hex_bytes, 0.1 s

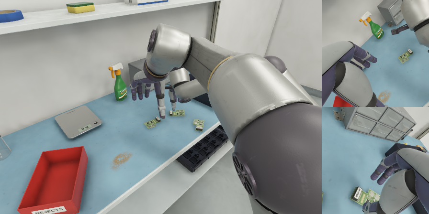R 56 539 788, 1 100 5, 2 -5 100, 48, tips 16 19 137, 25 84 138, 6 84 138, -15 84 134. L -33 338 494, 0 100 0, 50 0 -86, 106, tips 17 12 136, 28 -115 137, 6 -116 138, -18 -116 134. Camera 616, -1 58 82, 100 1 0

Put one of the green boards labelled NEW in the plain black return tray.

8248188748008008008BA800800800800800800800800800800800800800800800800800800000800800800800800800800800800800800800
